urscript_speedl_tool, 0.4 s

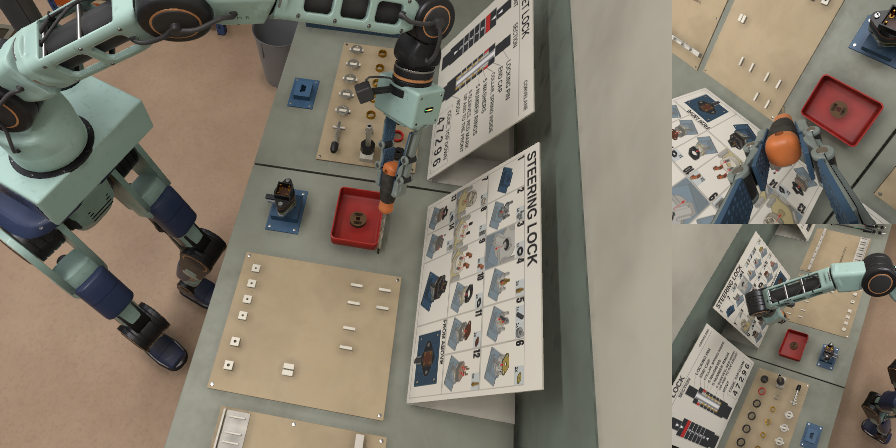R 100 760 514, -11 90 -42, -58 29 76, 31. Base. Camera 1768, 0 87 49, 100 0 0

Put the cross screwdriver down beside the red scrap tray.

speedl(in_tool([-0.129, 0.003, 0.116, 0.05, 0.16, -1.63]), a=5)
rq_move(205)
set_base([0.000, 0.000, 0.000])
